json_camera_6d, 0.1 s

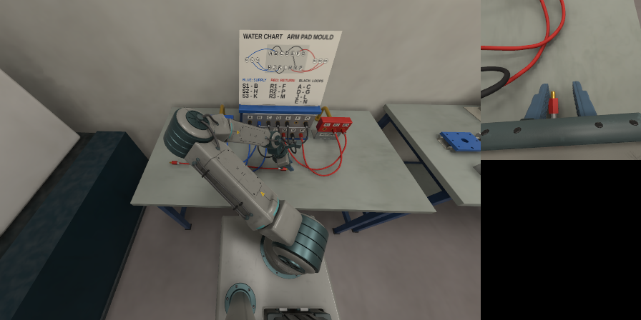R 247 26 789, 58 48 66, -3 82 -57, 34. Base. Head 0 55. Camera 1536, 0 -57 -82
{"arm": {"position": [0.247, 0.026, 0.789], "rotation": [0.817, -0.310, -0.486, -0.032, 0.818, -0.574], "gripper": 0.034}, "base": [0.000, 0.000, 0.000], "head": [-0.001, 0.961]}

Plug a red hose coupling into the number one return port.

{"arm": {"position": [0.237, 0.030, 0.803], "rotation": [0.820, -0.283, -0.497, -0.066, 0.816, -0.574], "gripper": 0.034}, "base": [0.000, 0.000, 0.000], "head": [-0.001, 0.960]}
